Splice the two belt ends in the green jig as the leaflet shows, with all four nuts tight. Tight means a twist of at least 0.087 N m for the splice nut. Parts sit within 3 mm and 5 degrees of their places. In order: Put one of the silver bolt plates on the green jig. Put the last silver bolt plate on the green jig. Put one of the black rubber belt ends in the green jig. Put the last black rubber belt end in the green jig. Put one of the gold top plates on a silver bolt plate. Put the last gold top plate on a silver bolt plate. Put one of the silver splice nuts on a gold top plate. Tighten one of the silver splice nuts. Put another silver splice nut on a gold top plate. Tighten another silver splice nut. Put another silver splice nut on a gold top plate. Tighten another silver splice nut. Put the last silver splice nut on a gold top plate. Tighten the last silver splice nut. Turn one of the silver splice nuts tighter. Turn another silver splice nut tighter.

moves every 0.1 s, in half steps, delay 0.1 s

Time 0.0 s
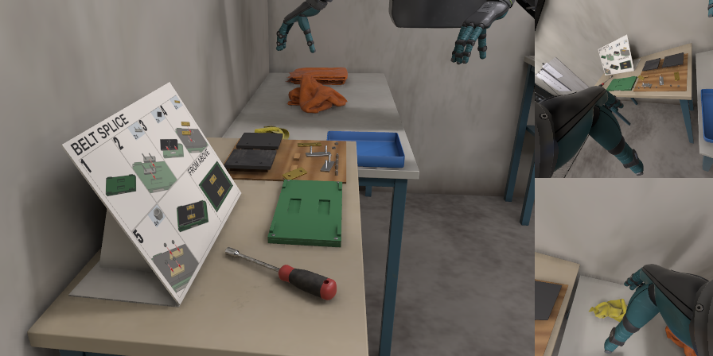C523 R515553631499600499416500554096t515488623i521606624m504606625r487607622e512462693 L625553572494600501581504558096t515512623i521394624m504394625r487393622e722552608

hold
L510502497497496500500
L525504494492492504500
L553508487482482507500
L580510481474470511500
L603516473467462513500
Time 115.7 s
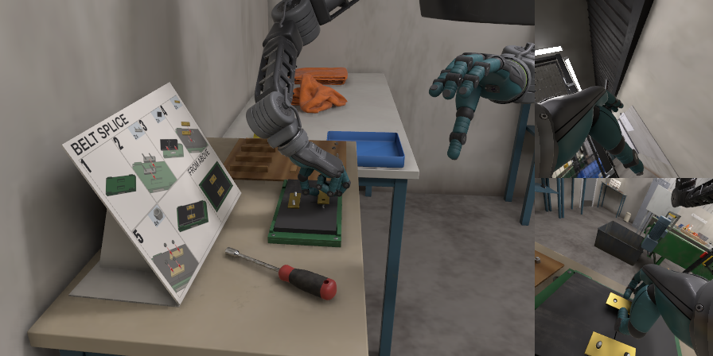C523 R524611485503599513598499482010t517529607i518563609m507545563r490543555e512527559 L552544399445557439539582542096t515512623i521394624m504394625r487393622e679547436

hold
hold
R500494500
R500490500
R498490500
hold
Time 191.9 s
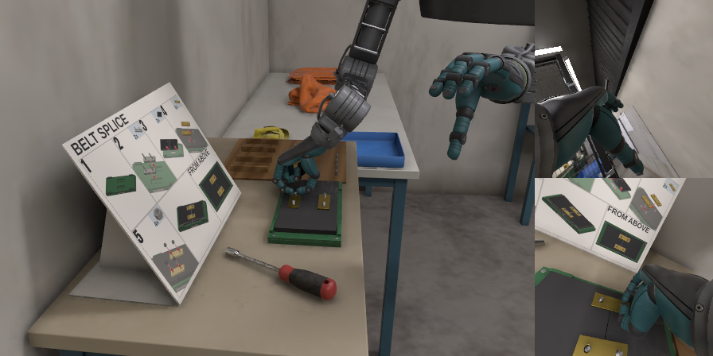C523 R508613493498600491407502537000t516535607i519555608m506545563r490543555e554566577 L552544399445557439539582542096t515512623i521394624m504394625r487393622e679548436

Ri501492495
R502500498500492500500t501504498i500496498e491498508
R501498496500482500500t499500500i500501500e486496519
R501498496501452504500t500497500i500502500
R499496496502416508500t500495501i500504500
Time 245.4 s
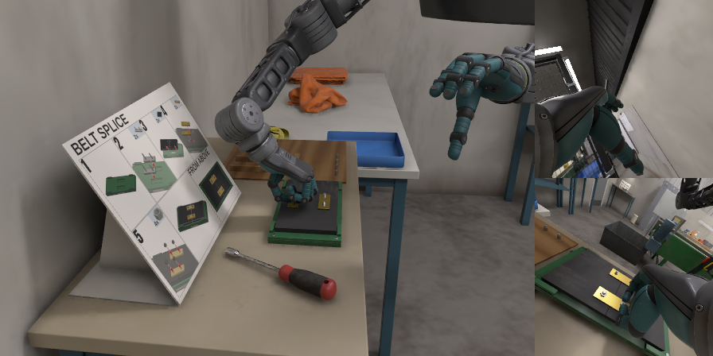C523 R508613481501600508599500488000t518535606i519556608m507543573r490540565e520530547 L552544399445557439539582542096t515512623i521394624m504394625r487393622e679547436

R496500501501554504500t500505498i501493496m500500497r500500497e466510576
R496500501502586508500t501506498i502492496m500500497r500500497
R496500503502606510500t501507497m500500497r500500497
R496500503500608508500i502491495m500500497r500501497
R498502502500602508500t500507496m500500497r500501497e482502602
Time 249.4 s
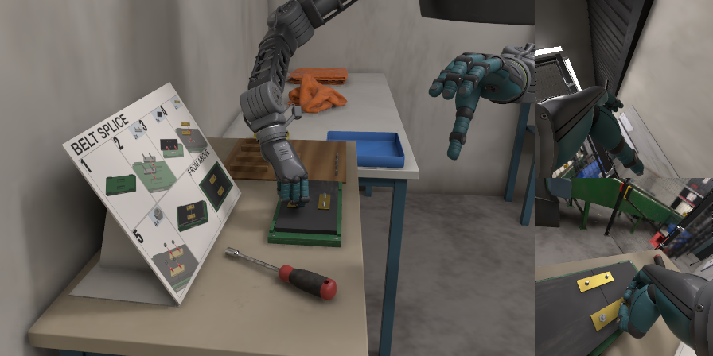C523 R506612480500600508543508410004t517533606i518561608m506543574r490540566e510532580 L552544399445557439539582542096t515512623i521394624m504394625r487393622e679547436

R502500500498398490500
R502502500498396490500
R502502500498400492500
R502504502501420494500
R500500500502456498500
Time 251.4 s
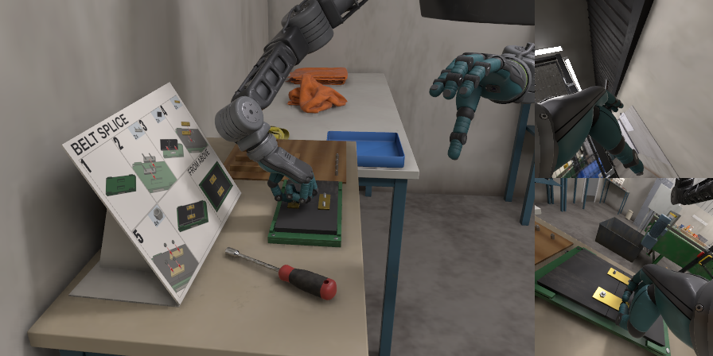C523 R508613480501600508598501479000t518535606i520556608m506543571r490540563e518530550 L552544399445557439539582542096t515512623i521394624m504394625r487393622e679547436

R496500503500606510500m500500497e459514631
R496500503500608510500m500500497r500500497
R496500503499602506500m500500497r500501497
R496500503499592506500
R498500502499584506500t501508496m500500497r500501498
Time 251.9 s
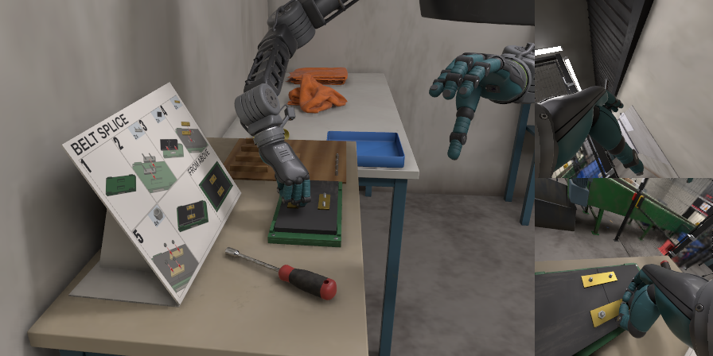C523 R506613480500600509547507412000t517535606i519556608m506543566r490541558e510532576 L552544399445557439539582542096t515512623i521394624m504394625r487393622e679547436

R498502502499578506500e501504545
R500502502499576506500
R500502502501576506500m500501499r500501499
R500502502502580508500
R500500502502586508500
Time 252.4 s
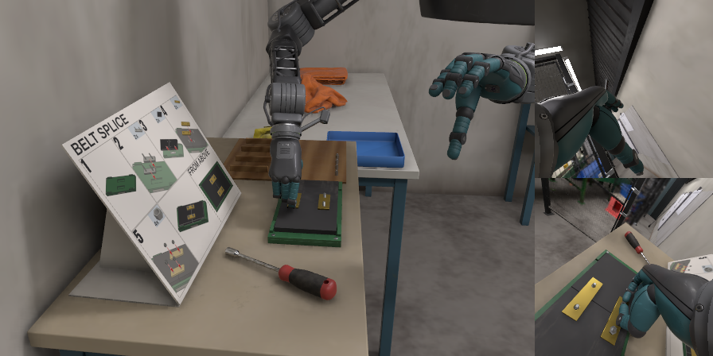C523 R506613481501600508489508401000t517535606i519556608m506544564r490542557e510533587 L552544399445557439539582542096t515512623i521394624m504394625r487393622e679547436

R500500502500596510500
R500500500500604510500
R502500500502608510500
R502500500502610510500
R502500500502610512500e553538418
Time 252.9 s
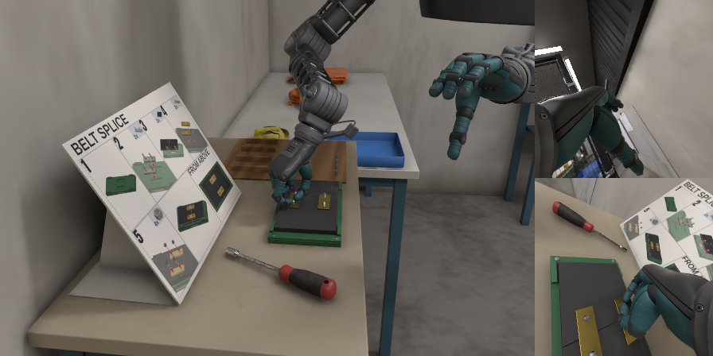C523 R506613482502600508414506450000t517535606i519556608m506544563r490542556e521546583 L552544399445557439539582542096t515512623i521394624m504394625r487393622e679547436

R502500500502606512500
R502500500504572507500
hold
hold
hold
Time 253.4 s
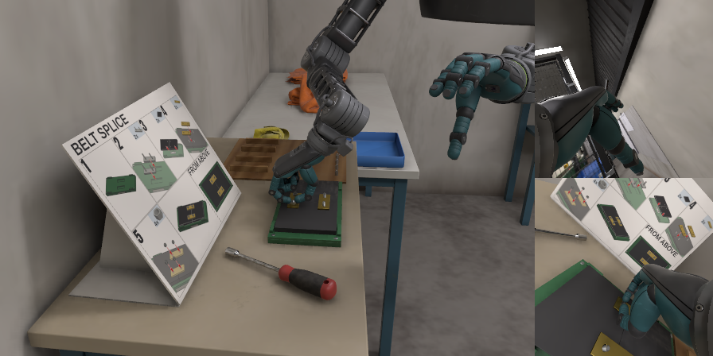C523 R507613482502600508400501508000t517535606i518556608m506544563r490542556e531553568 L552544399445557439539582542096t515512623i521394624m504394625r487393622e679548436

R500500498500500500500
R500500498500496500500t501504498i501496498
R499498496500484498500t500501500i500499500
R499496496499460496500t500498500i500502500
R499496496499428494500t500496502i499504500e459480559
R500498500498404492500t500496501
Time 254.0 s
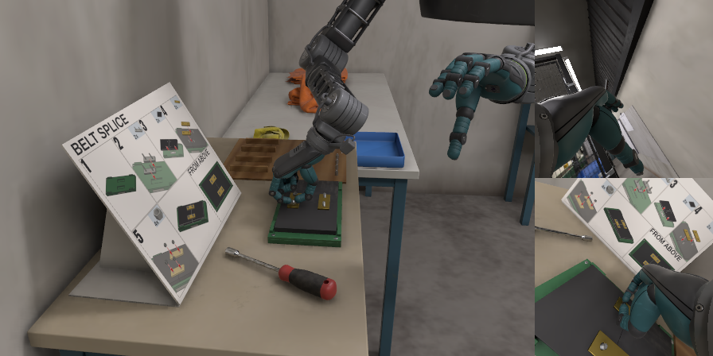C523 R507612481502600508400502495000t517535606i518556609m506544563r490542556e530552570 L552544399445557439539582542096t515512623i521394624m504394625r487393622e679548436

R498500502498392490500t500499500i499504500m500499504r500499504
R500500500498390490500m500500506r500498506e448452566
R500500498498390490500i500501499m500501507r500498506
R500498498498396490500m500500506r500499505
R500500500498406490500m500500502r500500504
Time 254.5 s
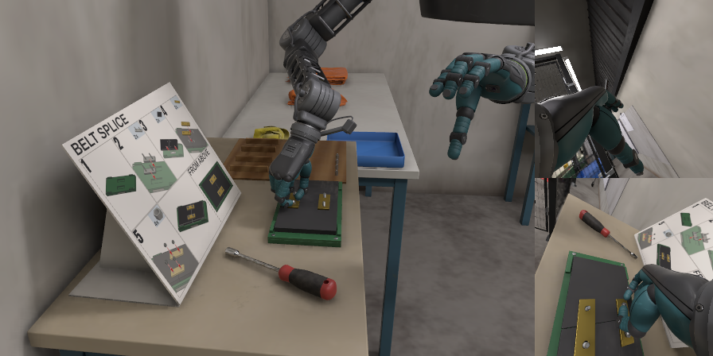C523 R506612481501600508441507419005t517533607i518562608m506544569r490540562e517542586 L552544399445557439539582542096t515512623i521394624m504394625r487393622e679547436

R500500500498414490500m500500502
R498500498498420490500m500500502
R498498498498422492500r500500501e473458469
R500500498498424492500m500500502
R500498498498422492500
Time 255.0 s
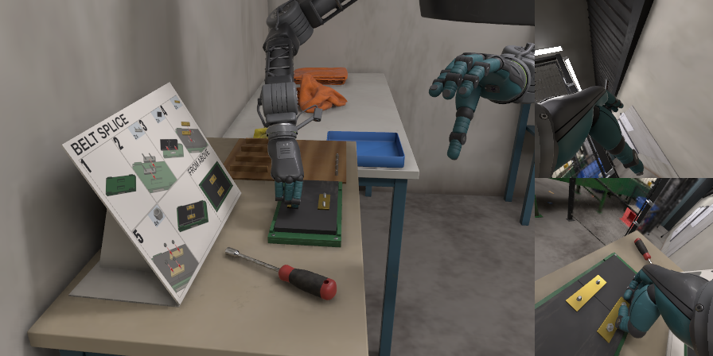C523 R506612480500600508512508401005t517533607i518561608m506544573r490540566e509531585 L552544399445557439539582542096t515512623i521394624m504394625r487393622e679548436

R502500500498418492500
R504500499498410492500
R502502500498400490500
R502500498498396490500
R502502500500398492500
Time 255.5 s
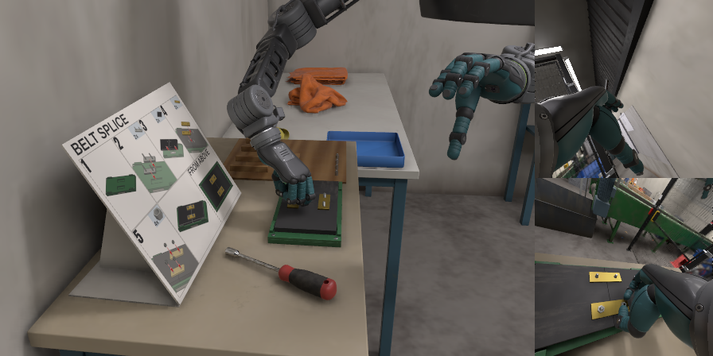C523 R507613481500600508576505435005t517533607i518561608m506544574r490540566e511531569 L552544399445557439539582542096t515512623i521394624m504394625r487393622e679548436

R502502500501408494500
R502502502501440496500
hold
hold
hold
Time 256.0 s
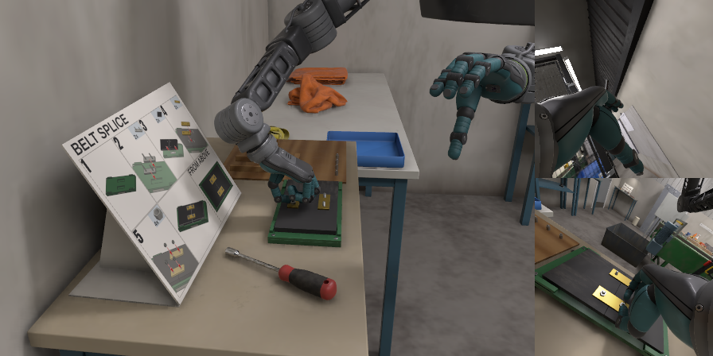C523 R508613480502600507600499492005t517533607i518561608m506544574r490540566e520529546 L552544399445557439539582542096t515512623i521394624m504394625r487393622e679548436

R500500498
hold
hold
Rt500505499i500495500
R500502500500502500500
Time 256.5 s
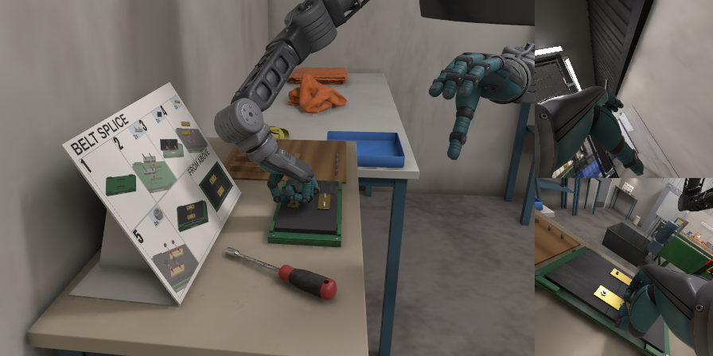C523 R508613481501600508600500492005t517533607i518561608m506544574r490540566e520529546 L552544399445557439539582542096t515512623i521394624m504394625r487393622e679548436

Ri501495500
R500500500500504500500t501497500i501495500
Rt500497500i500499500
R500500500500504500500t500501498i500497498m500500499r500500499
R498500500500510502500t501506497i501496496m500500497r500500497e489496515
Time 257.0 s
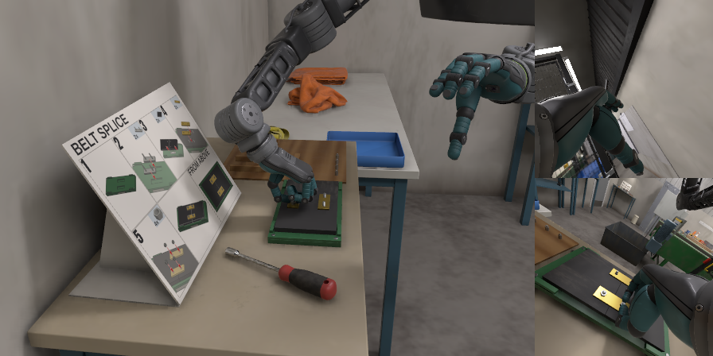C523 R508613481501600508599500490001t517534606i519556608m506544574r490540566e520529547 L552544399445557439539582542096t515512623i521394624m504394625r487393622e679548436

R498500500500522502500t501507497i501494496
R496500501501554504500m500500497r500500497
R496502501502586508500t501507497i502492496m500500497r500500497
R496500503500606510500m500500497e457510631
R497500505500608510500i501492496m500500497r500500497
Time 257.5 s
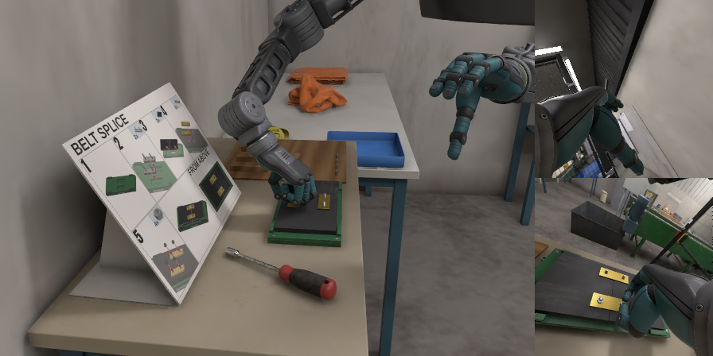C523 R507613480500600509586505448000t518535606i520556608m506544569r490540561e514531559 L552544399445557439539582542096t515512623i521394624m504394625r487393622e679547436

R499502504499600506500t500508496m500500497
R500502502499592506500m500500497r500501497
R500500502499584506500e502512561
R500502502499580506500m500500497r500501498
R500502502501576506500e515526536
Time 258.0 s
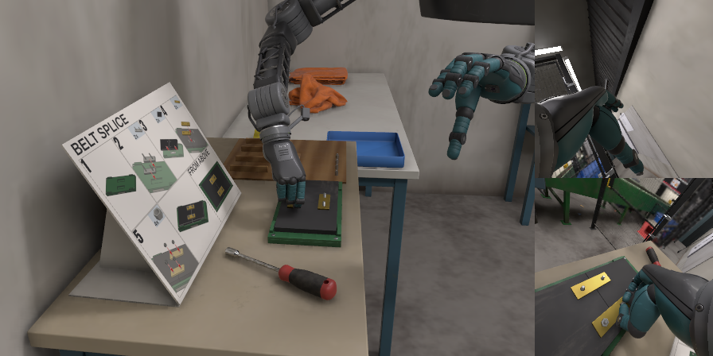C523 R506613480500600508528508404000t517535606i519556608m507544565r490541558e509531582 L552544399445557439539582542096t515512623i521394624m504394625r487393622e679547436

R500502502502578508500m500501498r500501499
R502500500502582508500
R502500500500588508500
R502500500500596510500r500501499
R502500500502604510500
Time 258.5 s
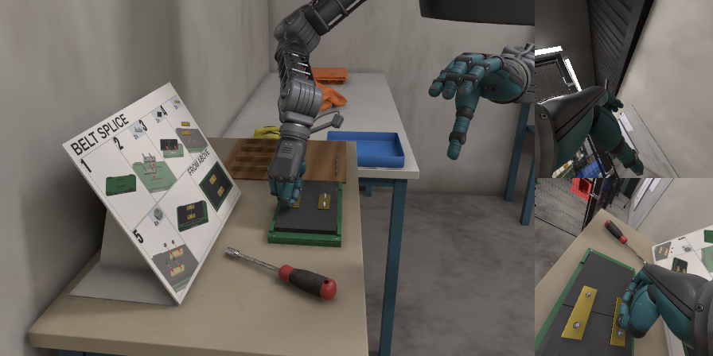C523 R506613481502600508452508413000t517535606i519556608m507545563r490542557e514539588 L552544399445557439539582542096t515512623i521394624m504394625r487393622e679547436

R502500500502608510500e551552447
R502500500502610512500
R502500500502610512500
R502500498502604510500e554528412
R502500498502568508500
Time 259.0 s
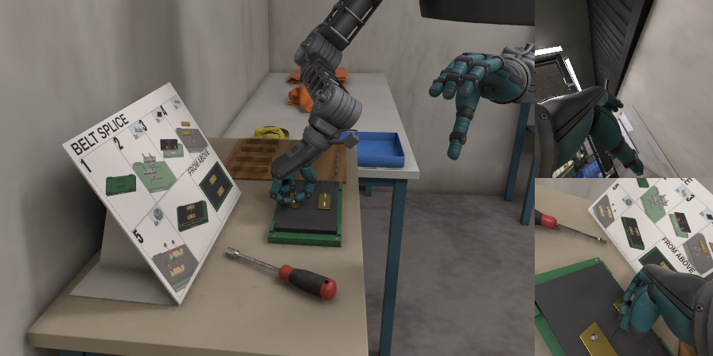C523 R506613482502600507401503486000t517535606i519556608m507545563r490543556e527551576 L552544399445557439539582542096t515512623i521394624m504394625r487393622e679548436

R502500498503530504500
R500500498502506502500
hold
hold
R500500498500494500500t501504498i501496498
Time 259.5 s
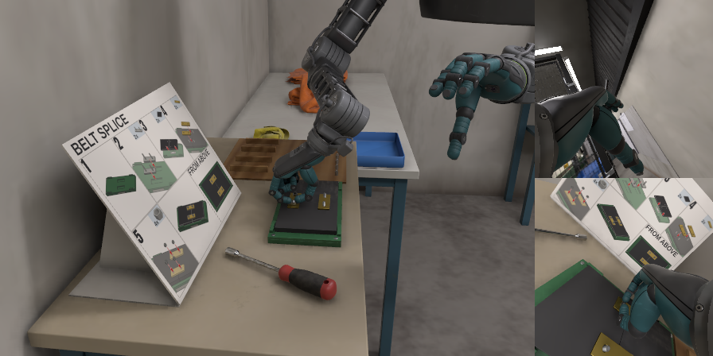C523 R507613482502600508400501508000t517535606i519556608m507545563r490543556e532553568 L552544399445557439539582542096t515512623i521394624m504394625r487393622e679548436

R501498496500482498500t500500501i500499500
R499496496499456496500t500498500i500502500
R499496496499424494500t500496502i500504500
R498498500500402492500t500498500i499505500m500500501e448466576
R498500500500392490500i499504500m500499505r500498504
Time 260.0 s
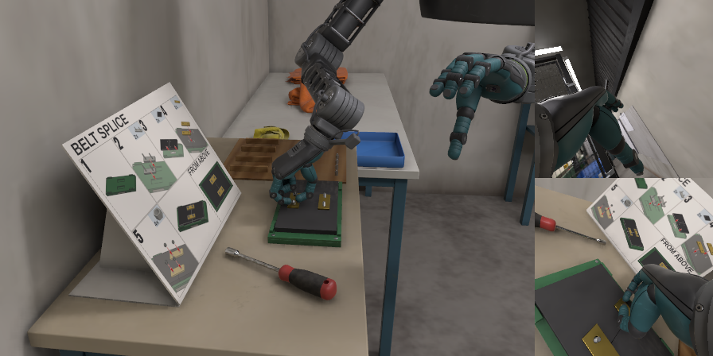C523 R507612481501600507402503479003t517533607i519557608m507545563r490543556e528552574 L552544399445557439539582542096t515512623i521394624m504394625r487393622e679548436

R500500498498390490500m500500506r500497506
R502500500498390490500m500500506r500497507e449446549
R500498500498396490500t501500500m500500506r500499506
R496498499498408490500m500499504r500500504
R500500498498416490500m500499503
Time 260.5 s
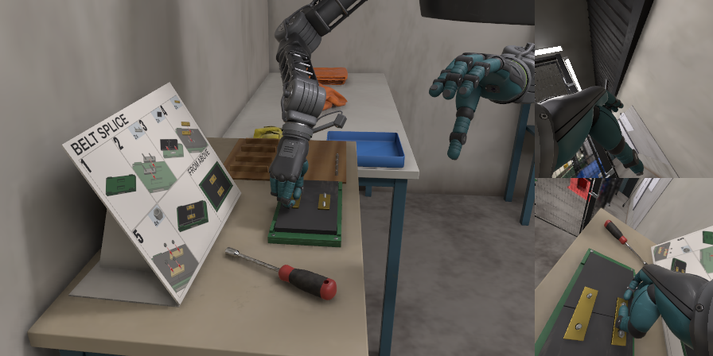C523 R506612481500600509458508409005t517533607i518561608m507544570r490540563e515539588 L552544399445557439539582542096t515512623i521394624m504394625r487393622e679547436

R502500500498420492500r500500501
R498500500498422492500m500500502r500500501e476462470
R498500498498424492500
R499498496498422492500
R504500497498416490500
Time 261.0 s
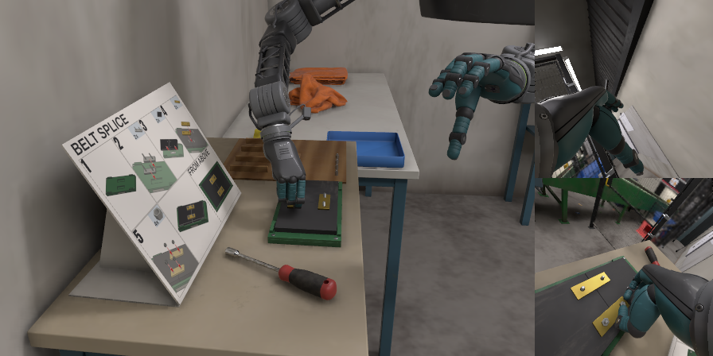C523 R506612480500600508532508406005t518533607i518562608m507543574r490540566e509530583 L552544399445557439539582542096t515512623i521394624m504394625r487393622e679547436

R502500500498408490500
R500502500498400492500
R502500500498396492500
R502502500500398492500
R502502500501410494500
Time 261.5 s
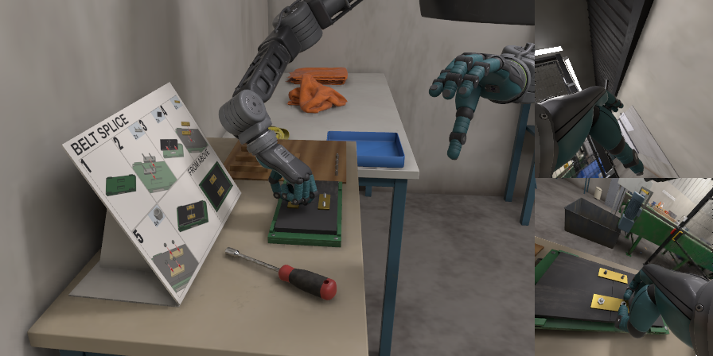C523 R507613480501600507588503452005t518533607i518562608m507543574r490540566e513531563 L552544399445557439539582542096t515512623i521394624m504394625r487393622e679547436

R502502500501444496500
hold
R497502505
hold
Rt500501500i500498500
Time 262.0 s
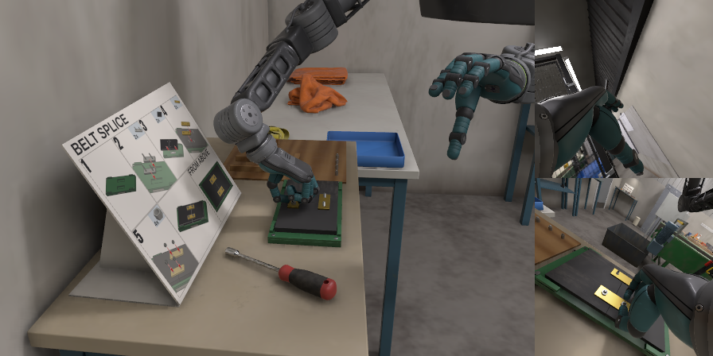C523 R508613481501600508600499492005t518533607i518562608m507543574r490540566e521529545 L552544399445557439539582542096t515512623i521394624m504394625r487393622e679547436

Rt500505500i501494500
R500502500500502500500
Ri501494500
R500502500500504500500t500497499i500497499
R500502502500504502500t500500498i501496497m500500499r500500499
